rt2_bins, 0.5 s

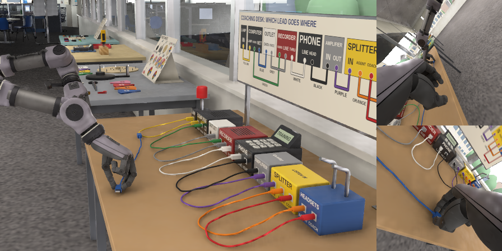R 587 -283 818, 0 -17 -99, 100 2 0, 10, tips 15 35 124, 22 60 125, 5 59 125, -12 40 58, -27 38 54. L 423 107 894, 23 -18 -96, -18 96 -22, 29, tips 15 -25 125, 22 -69 125, 5 -69 125, -11 -40 66, -27 -38 60. Base. Camera 689 -1460 1291, 7 96 -26, 100 -7 0

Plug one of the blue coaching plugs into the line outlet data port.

0 137 89 134 128 128 128 255 127 122 132 128 131 129 128 131 130 128 129 127 128 129 127 128 128 128 128 128 128 178 128 128 128 128 128 128 128 128 128 128 128 128 128 128 128 128 128 128
